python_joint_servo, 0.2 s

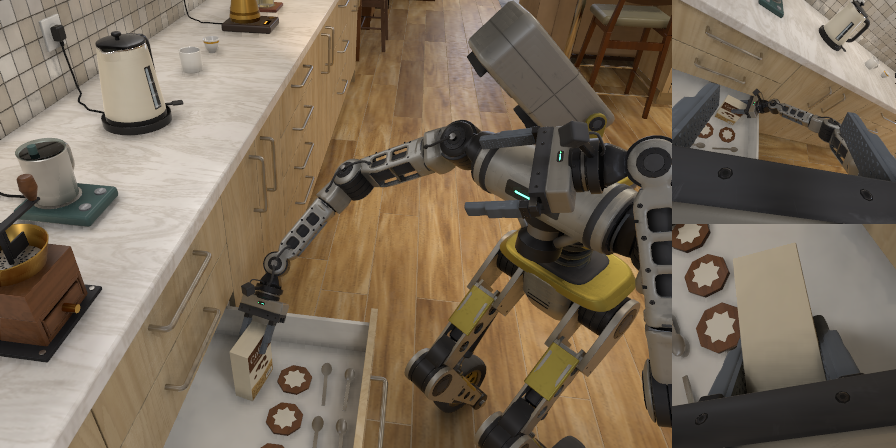R joints 38 52 -70 55 -45 24 -78, 534 -380 133, 61 37 -71, 52 -85 0, 49. L joints 83 32 -20 122 -88 85 49, 351 50 764, 40 -85 -35, -76 -52 39, 110. Torso joints 236. Camera 904 440 1137, -49 -65 -58, -80 60 1
right.servo_j([0.660, 0.906, -1.223, 0.968, -0.787, 0.413, -1.354])
right.gripper.move(0.049)
left.servo_j([1.445, 0.559, -0.355, 2.137, -1.540, 1.485, 0.854])
left.gripper.move(0.110)
torso.move(0.236)

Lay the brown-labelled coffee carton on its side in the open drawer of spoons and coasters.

right.servo_j([0.673, 0.927, -1.267, 1.027, -0.843, 0.304, -1.335])
right.gripper.move(0.039)
left.servo_j([1.444, 0.560, -0.354, 2.138, -1.539, 1.485, 0.854])
